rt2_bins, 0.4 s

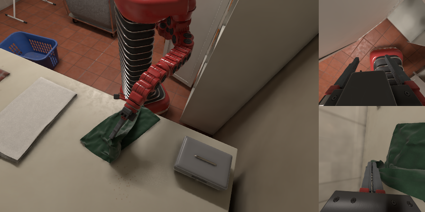R -457 -733 1042, -74 -49 -46, 31 36 -88, 2. L 407 169 697, 0 0 -100, 0 -100 0, 80. Camera -451 -1032 1750, 29 45 -84, 92 -38 12

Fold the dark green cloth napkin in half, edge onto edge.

0 108 143 119 89 101 97 246 128 128 128 128 128 128 0
